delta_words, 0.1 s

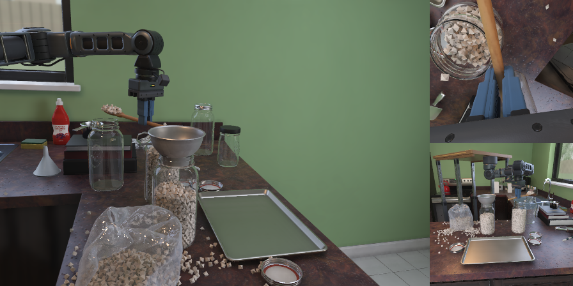R -197 203 975, -3 100 2, -60 -1 -80, 10. Camera 472, 2 26 97, 100 -6 0

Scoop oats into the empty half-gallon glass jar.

R left 20 tipnear 3 cw 3 tipright 4 close 10
